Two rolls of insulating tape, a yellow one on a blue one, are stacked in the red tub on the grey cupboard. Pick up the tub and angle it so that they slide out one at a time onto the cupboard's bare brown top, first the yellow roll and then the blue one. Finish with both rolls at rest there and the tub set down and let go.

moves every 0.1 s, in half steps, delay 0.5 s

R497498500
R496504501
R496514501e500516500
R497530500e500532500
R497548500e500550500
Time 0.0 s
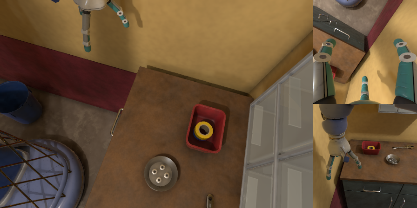C566 R466623366500600500528500596142t500418647i571541647m429541647e435542309

R497562500e500560500
R497568500e500564500
R497566500e500564500
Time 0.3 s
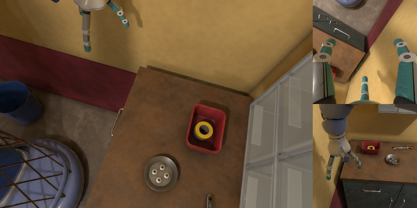C566 R466623366500600500528500596142t500418647i571541647m429541647e435542309

R497562500e500562500
R497560500e499560498
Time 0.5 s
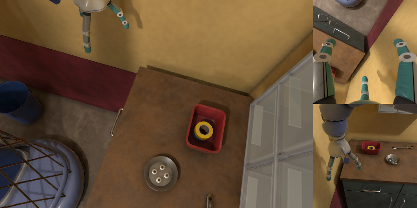C566 R466626366500600500528500596142t500418647i571541647m429541647e435546309

R497558500e499560498
R497560500e499562498
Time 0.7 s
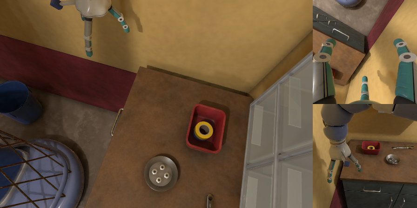C566 R466631366500600500528500596142t500418647i571541647m429541647e435551309

R497556500e497560500
R497546500e497554500
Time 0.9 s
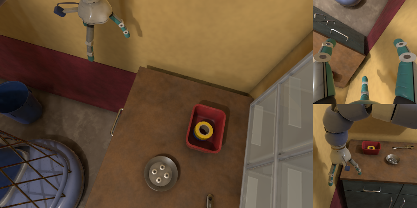C566 R466638366500600500528500596142t500418647i571541647m429541647e435556309

R497530500e499538498
hold
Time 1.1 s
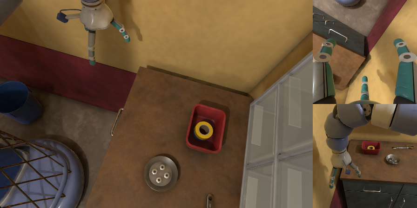C566 R466643366500600500528500596142t500418647i571541647m429541647e435561309

hold
hold
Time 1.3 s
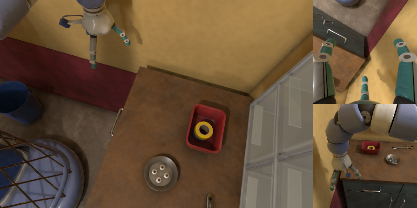C566 R466648366500600500528500596142t500418647i571541647m429541647e435566309

hold
R508498497501506502500t500507500i494497500m506497500
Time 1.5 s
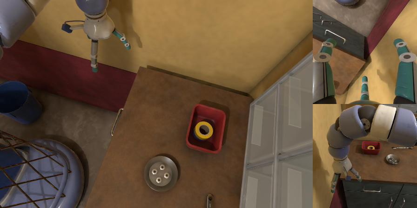C566 R466651366500600500528500596142t500418647i571541647m429541647e435570309

R519496492503514505500t500512500i490494500m510494500
R534494486507526510500t500511500i490494500m510494500e536504482
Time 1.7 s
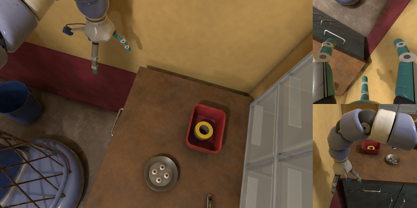C566 R466652366500600500528500596142t500418647i571541647m429541647e435571309

R546492482510536515500t500509499i491495499m509495499e551498469
R564490473513548518500t500506500i491495500m509495500e570496456
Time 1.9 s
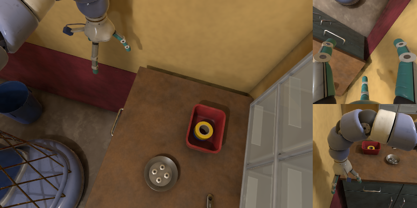C566 R466652366500600500528500596142t500418647i571541647m429541647e435571309

R574488466515556521500t500505500i490495500m510495500e580494444
R583488454517564525500t500505500i490494500m510494500e580512430
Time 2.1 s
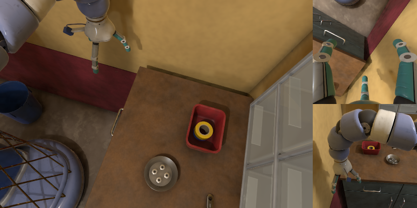C566 R467652366499600500531500595134t500425647i565538647m435538647e436571308

R585488448519570528500t500507500i490494500m510494500e578526419
R584492439521572530500t500508500i490494500m510494500
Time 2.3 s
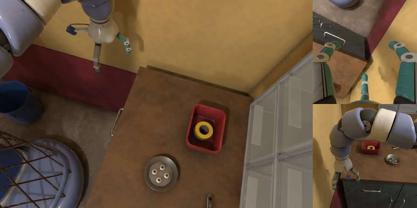C566 R472651364494600504542499591118t500433647i558533647m442533647e439572307

R581498431521572530500t500508500i490494500m510494500
R577502425519572528500t500508500i490494500m510494500
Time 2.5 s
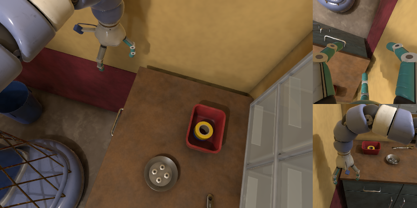C566 R476651362491599508552498585110t500435647i553531647m447531647e446571303

R576500420519572528500t500508500i490494500m510494500
R572504411519572528500t500509500i489494500m511494500
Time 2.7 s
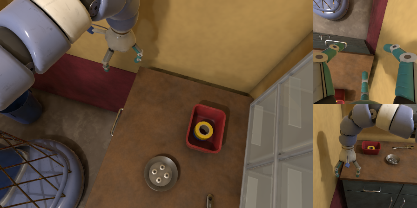C566 R483650359485598515568499574098t500439647i547527647m453527647e452572297

R567508407521572530500t500511500i489494500m511494500
R564510399521574530500t500512500i489494500m511494500
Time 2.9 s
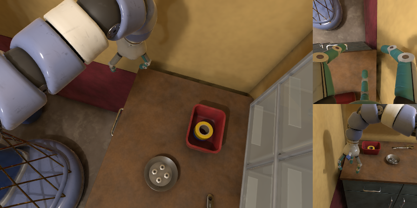C566 R490649354481595524581502558086t500444647i542524647m459524647e458576289

R562514396521574530500t500512500i495497500m505497500
R557518389521572530500t500512500i495497500m505497500
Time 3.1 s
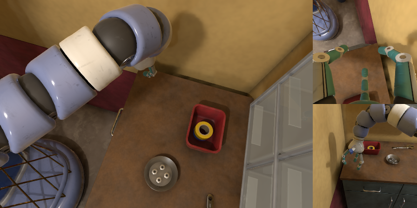C566 R497649348480592533591506540073t500449647i536521647m464521647e461581281

R556518385519572528500t500513500
R556522381519572528500t500506498i490494496m510494496
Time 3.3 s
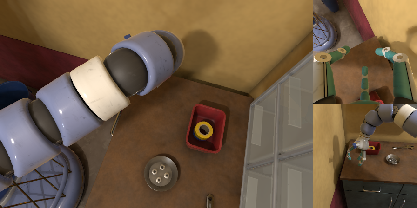C566 R502650341480589542597512522059t500455647i529517647m471517647e463586272

R555522379519572528500t500504500i499499500m501499500
R553524377521572530500t500502500
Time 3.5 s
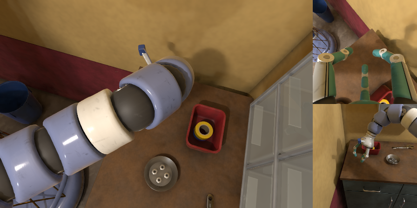C566 R509651331483583553598521497045t500464647i524514647m476514647e464592262

R551526381519570528500
R553522395518566526500
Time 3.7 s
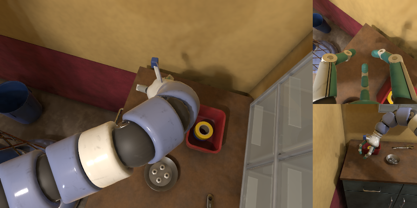C566 R513652324487580558595527484038t500470647i522513647m478513647e463598253

R550520414515558521500
R541518437513546518500
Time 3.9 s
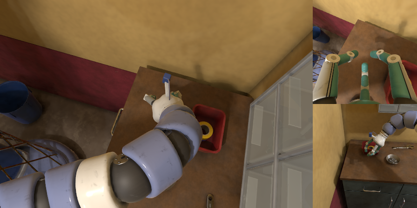C566 R518653315493576565587536467029t500473646i518510645m482510645e461604244

R535512459509534513500
R523504477
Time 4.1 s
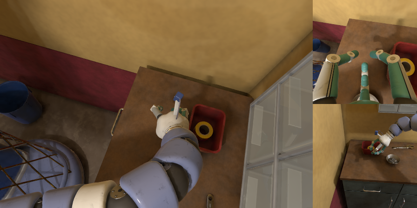C566 R522655305500572569576545453032t500475646i520512647m480512647e459609236

R510502490502510503500
R502500499
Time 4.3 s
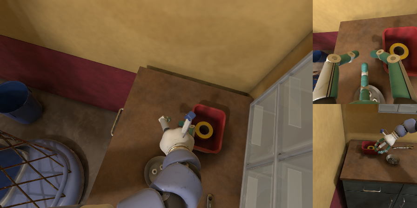C566 R527657297508569572563552443033t500475646i521512647m479512647e457612231

hold
hold
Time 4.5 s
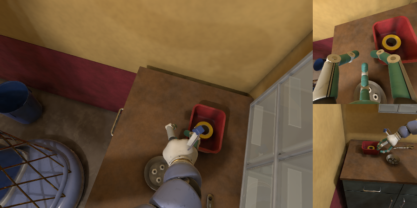C566 R531658292513567573552558437033t500475646i521512647m479512647e456614228

hold
R498498501
